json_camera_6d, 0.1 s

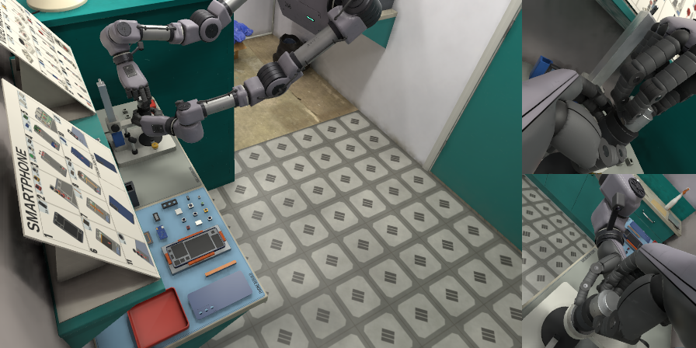R -420 -260 1311, -7 68 73, 62 60 -50, 29, tips 15 25 124, 22 69 125, 5 69 125, -11 40 61, -27 38 56. L -420 -225 1338, -48 -49 73, 88 -30 37, 37, tips 15 -21 124, 23 -73 125, 5 -73 125, -12 -43 56, -28 -40 51. Base. Camera 1857, 5 -68 -73
{"right": {"position": [-0.420, -0.260, 1.311], "rotation": [0.780, -0.419, 0.465, 0.622, 0.600, -0.503], "gripper": 0.029, "thumb": [0.015, 0.025, 0.124], "index": [0.022, 0.069, 0.125], "middle": [0.005, 0.069, 0.125], "ring": [-0.011, 0.040, 0.061], "little": [-0.027, 0.038, 0.056]}, "left": {"position": [-0.420, -0.225, 1.338], "rotation": [-0.038, -0.818, -0.574, 0.877, -0.303, 0.373], "gripper": 0.037, "thumb": [0.015, -0.021, 0.124], "index": [0.023, -0.073, 0.125], "middle": [0.005, -0.073, 0.125], "ring": [-0.012, -0.043, 0.056], "little": [-0.028, -0.040, 0.051]}, "base": [0.000, 0.000, 0.000]}

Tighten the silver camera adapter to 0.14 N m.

{"right": {"position": [-0.420, -0.261, 1.311], "rotation": [0.948, -0.181, 0.261, 0.310, 0.705, -0.637], "gripper": 0.014, "thumb": [0.016, 0.038, 0.121], "index": [0.021, 0.061, 0.124], "middle": [0.005, 0.062, 0.123], "ring": [-0.011, 0.040, 0.059], "little": [-0.027, 0.038, 0.055]}, "left": {"position": [-0.420, -0.224, 1.339], "rotation": [-0.040, -0.818, -0.574, 0.876, -0.305, 0.373], "gripper": 0.023, "thumb": [0.018, -0.052, 0.114], "index": [0.022, -0.060, 0.122], "middle": [0.005, -0.057, 0.120], "ring": [-0.012, -0.043, 0.056], "little": [-0.028, -0.040, 0.051]}, "base": [0.000, 0.000, 0.000]}
